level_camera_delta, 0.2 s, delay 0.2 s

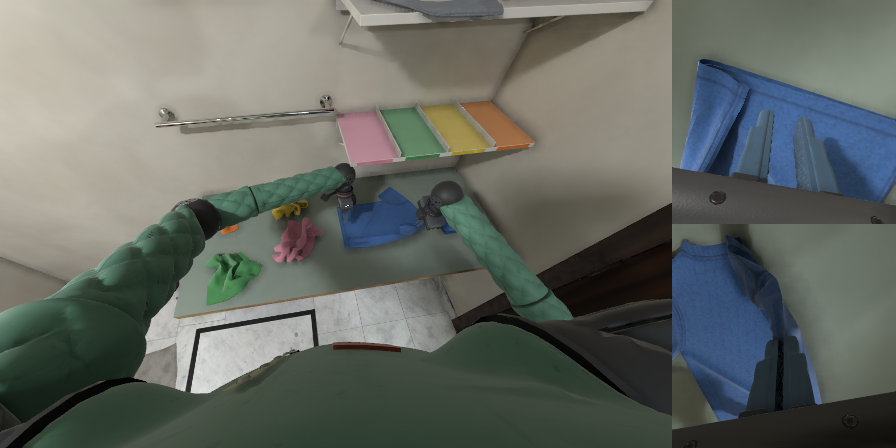R 321 700 494, -3 98 21, 16 21 -96, 2. L 37 780 574, 4 96 -28, -16 28 95, 18. Base. Head -9 54. Camera 1602, 0 82 58, 100 0 0

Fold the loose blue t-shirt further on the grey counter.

R502499489496500500498 B500500500 E500499
